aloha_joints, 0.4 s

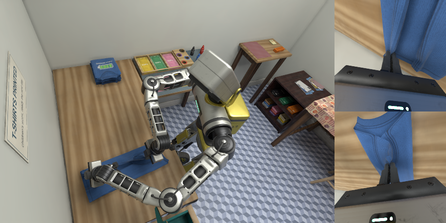R joints 91 -16 -102 86 -100 89 -97, 343 127 77, 24 -14 -96, -31 92 -22, 4. L joints 70 38 -81 71 -101 44 -134, 634 181 40, 49 -35 -80, -13 88 -47, 3. Torso joints 383. Base. Camera 432 557 1028, -19 -59 -78, -98 12 15
[1.220, 0.666, -1.419, 1.237, -1.764, 0.770, -2.336, 0.03, 1.593, -0.277, -1.786, 1.504, -1.741, 1.547, -1.688, 0.03, 0.383, 0.000, 0.000, 0.000]

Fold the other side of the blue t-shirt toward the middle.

[1.169, 0.695, -1.378, 1.221, -1.664, 0.716, -2.463, 0.00, 1.546, -0.368, -1.848, 1.416, -1.784, 1.524, -1.665, 0.01, 0.383, 0.000, 0.000, 0.000]
